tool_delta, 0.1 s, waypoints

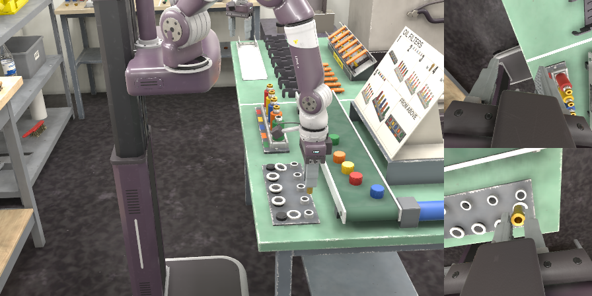R 200 705 1123, -1 100 1, 2 1 -100, 21. L 50 573 1996, 0 100 1, 86 1 -51, 57. Base. Camera 1683, -2 47 88, 100 4 0

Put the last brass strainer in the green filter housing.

R495457492499500498479 L500499500500500500500 B500500500
